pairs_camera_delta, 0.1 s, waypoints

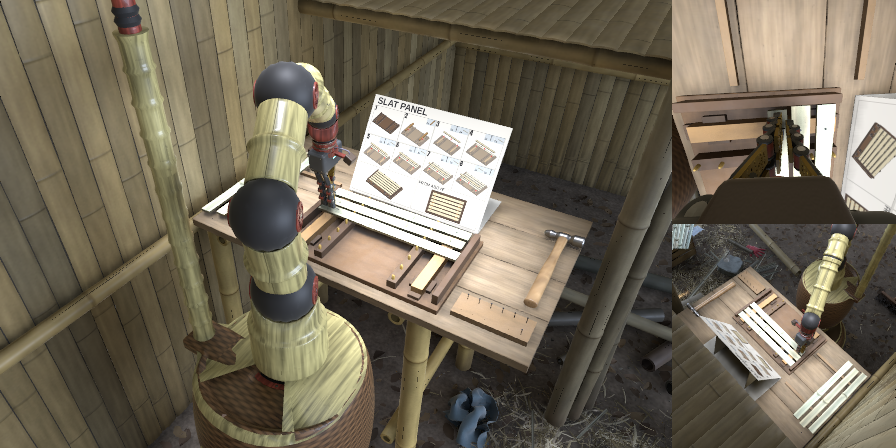R -18 -70 1512, 7 75 66, 54 -58 61, 5. Base. Camera 1713, -2 -80 -61

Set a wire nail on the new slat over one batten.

position x=-1 y=-1 z=-1 rotation rx=+0.0 ry=-0.3 rz=-0.1 grip=+6 | base forward=+0 left=+0 turn_left=+0.0
